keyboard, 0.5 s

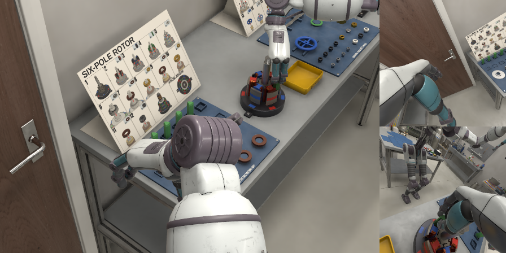R 292 1109 1314, 2 100 -1, -10 -1 -99, 6, tips 22 43 153, 34 72 155, 9 68 153. L -60 805 612, 0 100 0, 86 0 -51, 119, tips 21 14 152, 30 -130 154, 6 -130 154. Camera 1242, 0 72 70, 100 0 0

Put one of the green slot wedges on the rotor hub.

R> a1 f15 w1 z4 thumb -1 -8 2 index 1 7 2 middle 0 5 1
